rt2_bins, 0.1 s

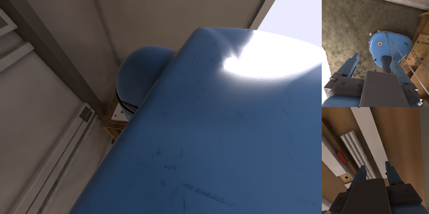R 303 -780 886, 4 -1 -100, -20 -98 0, 57. L 174 220 805, 0 0 -100, 0 -100 0, 94. Base. Head -80 56. Camera 43 -70 1562, 10 -55 -83, -98 -18 0

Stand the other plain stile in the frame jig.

0 125 124 124 127 130 142 100 128 128 128 128 128 128 0 128 128 128 128 128
